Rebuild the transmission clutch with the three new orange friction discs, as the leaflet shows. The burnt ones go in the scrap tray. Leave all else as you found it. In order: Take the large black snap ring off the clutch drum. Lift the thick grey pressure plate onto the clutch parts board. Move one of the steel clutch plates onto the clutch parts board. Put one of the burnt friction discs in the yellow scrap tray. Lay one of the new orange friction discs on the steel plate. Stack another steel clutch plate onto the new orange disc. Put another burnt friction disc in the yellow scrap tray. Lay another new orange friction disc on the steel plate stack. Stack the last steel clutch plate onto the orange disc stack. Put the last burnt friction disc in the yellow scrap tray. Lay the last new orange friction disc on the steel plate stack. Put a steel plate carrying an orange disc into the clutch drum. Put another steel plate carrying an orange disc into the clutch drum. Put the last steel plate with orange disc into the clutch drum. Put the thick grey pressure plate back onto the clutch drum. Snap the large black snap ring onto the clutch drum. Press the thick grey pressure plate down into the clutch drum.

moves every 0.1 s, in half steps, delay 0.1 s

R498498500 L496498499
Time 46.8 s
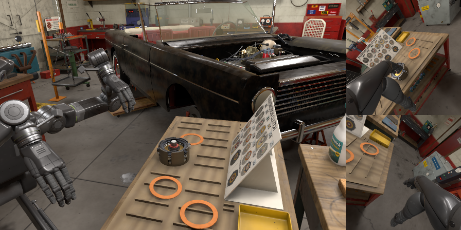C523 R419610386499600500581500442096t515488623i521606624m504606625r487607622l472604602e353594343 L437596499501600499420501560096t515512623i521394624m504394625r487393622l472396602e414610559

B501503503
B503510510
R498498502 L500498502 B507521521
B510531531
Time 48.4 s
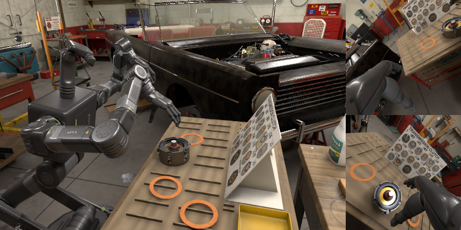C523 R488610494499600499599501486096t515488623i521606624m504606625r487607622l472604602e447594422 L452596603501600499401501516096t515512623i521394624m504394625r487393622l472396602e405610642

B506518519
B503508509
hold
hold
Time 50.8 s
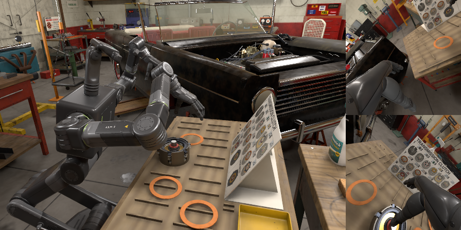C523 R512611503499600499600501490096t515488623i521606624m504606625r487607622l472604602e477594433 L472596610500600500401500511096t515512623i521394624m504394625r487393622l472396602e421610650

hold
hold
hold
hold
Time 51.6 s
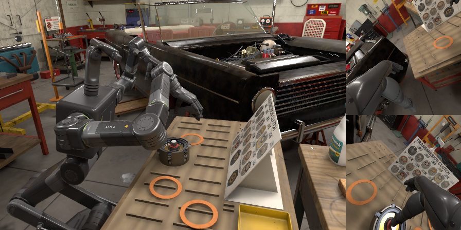C523 R512610503499600499600501490087t515488623i518605624m504574619r487582622l473592607e477594433 L471596611501600500401501511096t515512623i521394624m504394625r487393622l472396602e421610650

Ri498500500m502482467r504472453l505458452
Rr501494474l503486463
Rm500498493r500499492l500502483
Rm500500496r500500498l500501496
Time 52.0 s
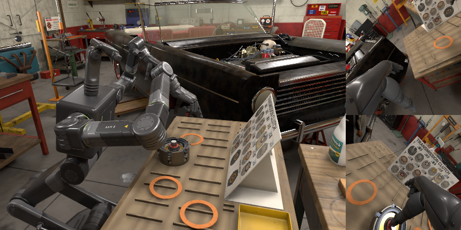C523 R512610503499600499600501490072t515488623i515605624m506543578r490540570l478538564e477594433 L471596611501600500401501511096t515512623i521394624m504394625r487393622l472396602e421610650

Rt499491497i507509497m500497503r500498504l502499504
Rt498484493i508507498m499503509r499502509l501502507
Rt498483492i507506498m499503509r499503509l499502507
Ri503506497m499504509r499504509l498502507
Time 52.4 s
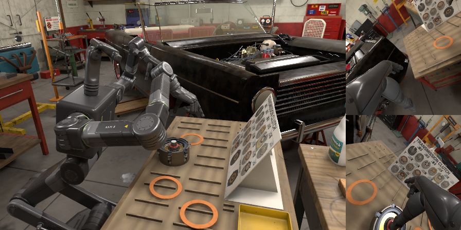C523 R512610503499600499600501490086t514477619i522612622m505544582r489540577l479539568e477594433 L471596611501600500401501511096t515512623i521394624m504394625r487393622l472396602e421610650

Ri501506497m500505509r499505509l498503507
Ri501506496m500506509r500505509l499504507
Ri501506496m500507509r500506508l499505507
Ri501506496m500508508r500507508l499505507
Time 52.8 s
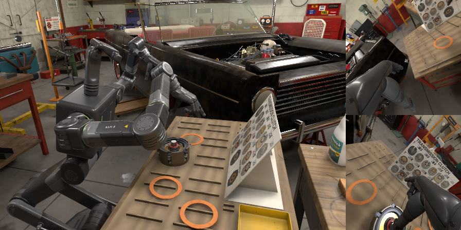C523 R512610503499600499600501490093t514476618i524617619m505550594r489546588l477543577e477594433 L471596611501600500401501511096t515512623i521394624m504394625r487393622l472396602e421610650

Rm500508508r500508508l500506507
Ri500506496m500509507r500508507l500507506
Ri500506496m500510507r499509507l499507506
Rm500511506r499510506l499508505
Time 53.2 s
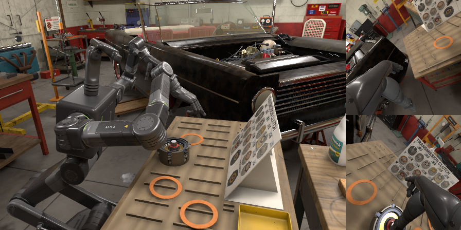C523 R512610503499600499600501490096t514474617i524620618m505561604r489556598l476551585e477594433 L471596611501600500401501511096t515512623i521394624m504394625r487393622l472396602e421610650

Ri501506496m500511506r499510506l499508505
Ri501506496m500512505r500511505l499509504
Ri501506496m500512504r500511504l499509504
R497496497i501506496m500513503r500512504l499510503
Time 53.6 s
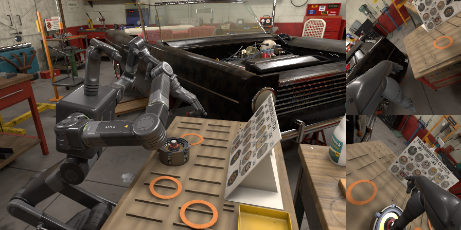C523 R512610503499600499600501490096t514474617i525624615m505576612r488569606l475562592e477594433 L471596611501600500401501511096t515512623i521394624m504394625r487393622l472396602e421610650

Ri501506496m500513503r499512503l499510503
R497496497i500506495m500514502r499513502l498510502
Ri500505495m499514501r499513501l498511501
Ri500505495m499514500r499513500l498511501
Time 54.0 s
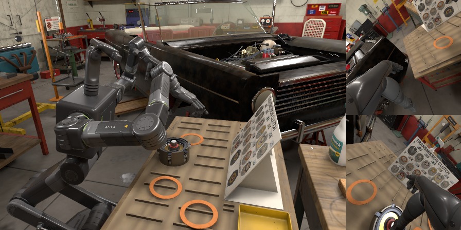C523 R512610503499600499600501490096t513473617i526629611m505591616r487583610l473573596e477594433 L471596611501600500401501511096t515512623i521394624m504394625r487393622l472396602e421610650

Ri501506495m500514499r499514499l498511500
Rm500514498r499514499l498511499
R497498497i501505495m500511498r499511499l497511498
Ri500505495m500508499r499508500l498509499
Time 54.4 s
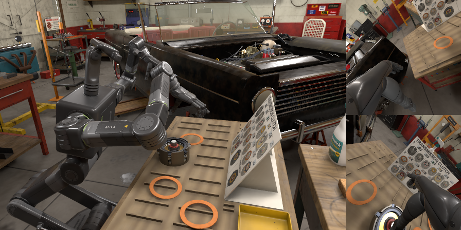C523 R512610503499600499600501490096t513473616i526635607m505610615r486601610l471588596e477593433 L471596611501600500401501511096t515512623i521394624m504394625r487393622l472396602e421610650

Ri500505495m500506500r500506500l499506499
Rm500505500r500506500l499505500
Rt500502501i499498502m500505500r500505500l499504500
Ri497489509m500505500r500505500l499504500
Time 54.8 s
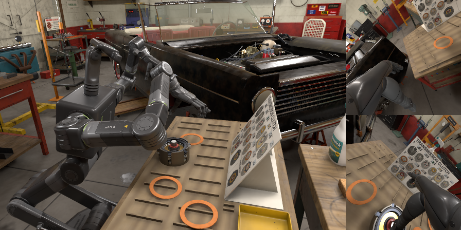C523 R512610503499600499600501490096t513473616i526640602m504620614r485612609l468599595e477594433 L471596611501600500401501511096t515512623i521394624m504394625r487393622l472396602e421610650

Ri497489510m500504500r500505500l499504500
Ri498491507m500504500r499505500l499504500
Ri499493505m500504500r499505500l499504500
Ri500493505m500504500r499505499l499504499
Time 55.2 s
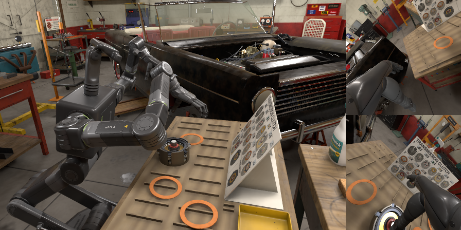C523 R512610503499600499600501490096t513475617i523627613m504626614r484619609l467604595e477594433 L471596611501600500401501511096t515512623i521394624m504394625r487393622l472396602e421610650

Rm500505500r500505499l499504499
Rm500505499r500505499l499504499
Rm500505499r500504499l499504499
Rm500505498r500505499l499504498
Rm500505498r500505498l499504498
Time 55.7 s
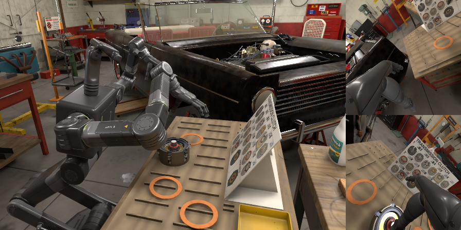C523 R512610503499600499600501490096t513475617i523621617m504633613r484627608l465611593e477594433 L471596611501600500401501511096t515512623i521394624m504394625r487393622l472396602e421610650

Rm500505498r500505498l499504498
Rm500504498r499505498l499503498
Rm500504498r499504498l499503498
R497498497m500504498r499504497l499503498
R493502494500498500500m500504498r500505497e496496491
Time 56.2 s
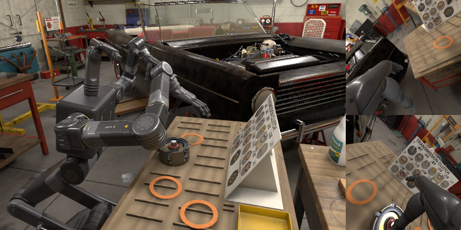C523 R512610503499600499600501490096t513475617i523621617m504641610r483635605l464617590e477594433 L471596611501600500401501511096t515512623i521394624m504394625r487393622l472396602e421610650

R486510489500494500500m500504498l500503498e491494477
R476520478500488500500m500504498r500503498l500503498e483494457
R468530470500482500500m500504498r500504496l499503498e476496443
R463536463500478500500m500504497r499504496l499502498e467492431
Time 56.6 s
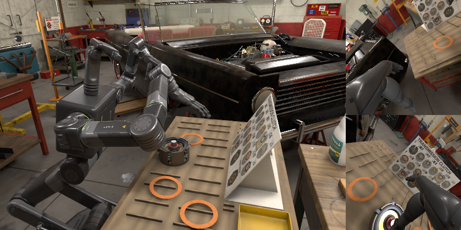C523 R509612501499600499600501494096t513475617i523621617m504647607r483640602l463621587e475593428 L471596611501600500401501511096t515512623i521394624m504394625r487393622l472396602e421610650

R459540462502478500500m500505496e463496430
R459544462502478500500r500502499
R462544467500480502500
R469546474500484502500m500500499
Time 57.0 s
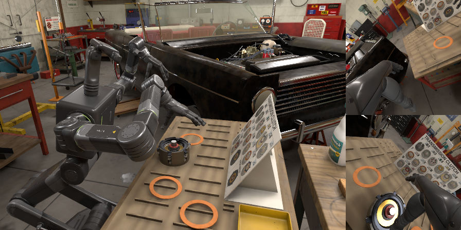C523 R503620494500600500600500508096t513475617i523621617m504653603r482644598l462623585e468593414 L471596610501600500401501511096t515512623i521394624m504394625r487393622l472396602e421610650

R476550480500488500500m500501498
R484554488m500500499
R491548494
R497532497
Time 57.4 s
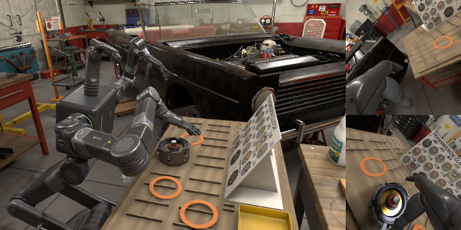C523 R497631489500600499598501519096t513475617i523621617m504654601r483645598l462623585e464600407 L471596610501600500401501511096t515512623i521394624m504394625r487393622l472396602e421610650

R498516500
R498506500
hold
hold
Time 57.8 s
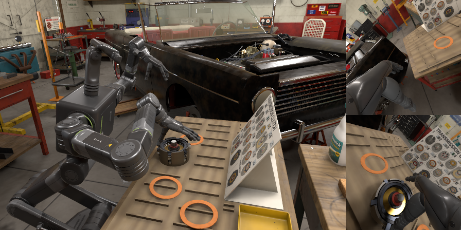C523 R497636489499600499598501519096t513475617i523621617m504653602r483645598l462623585e464603407 L471596611501600500401501511096t515512623i521394624m504394625r487393622l472396602e421610650

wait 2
R498500500
R496502499
R496502501
R496502499
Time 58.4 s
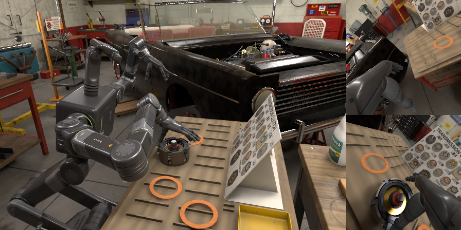C523 R496637490499600499598501519096t513475617i523621617m504653602r483645598l462623585e464603407 L471596611501600500401501511096t515512623i521394624m504394625r487393622l472396602e421610650

R496502499
R496502499
R496502499
R496502499
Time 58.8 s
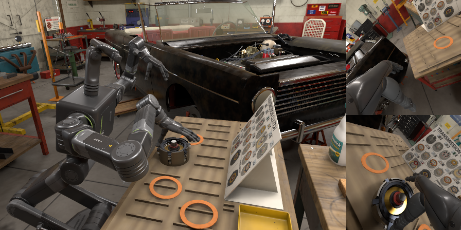C523 R496638490499600499598501519096t513475617i523621617m504653602r483645598l462623585e464604407 L471596611501600500401501511096t515512623i521394624m504394625r487393622l472396602e421610650

R496502499
R498502500
R498504498
R498504498
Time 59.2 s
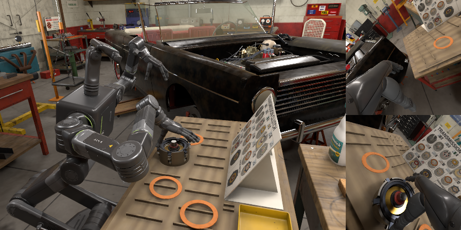C523 R496639490499600499598501519096t513475617i523621617m504653602r483645598l462623585e464604407 L471596611501600500401501511096t515512623i521394624m504394625r487393622l472396602e421610650

hold
R498502500
R498504500
R497504497
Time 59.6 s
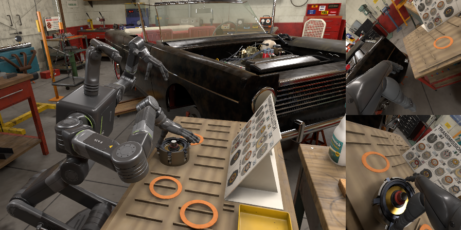C523 R496639490499600499598501519096t513475617i523621617m504653602r483645598l462623585e464605407 L471596611501600500401501511096t515512623i521394624m504394625r487393622l472396602e421610650

R497502497
R497502497t497501500
Rt493503500
R498498498i500501499
Rt497503501i500503498
